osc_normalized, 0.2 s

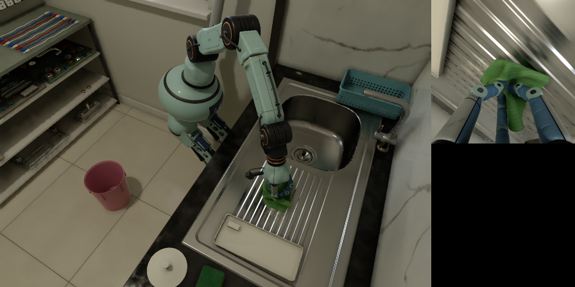R 494 -436 852, 24 -20 -95, -14 96 -24, 6, tips 0 0 146, -1 16 144, -16 6 142. Base. Camera 543 -959 1714, -31 56 -77, 88 47 -1

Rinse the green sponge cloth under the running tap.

[0.000, -0.190, 0.003, 0.000, 0.000, 0.000, 0.80, 0.000, 0.000, 0.000, 0.000, 0.000, 0.000, 0.000, 0.000, 0.000, 0.000, 0.000, 0.000]
